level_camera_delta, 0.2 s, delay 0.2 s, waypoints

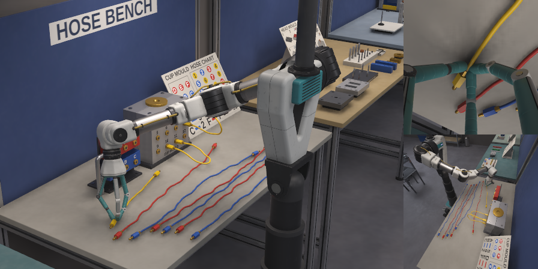R -282 1144 1906, 6 96 -27, 97 -12 -22, 0, tips 0 -12 198, 2 1 199, -3 3 195. Base. Camera 1159, 0 40 92, 100 0 0

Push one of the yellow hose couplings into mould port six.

R499502497500500500548t500531486i461477474m529482483 B500501500
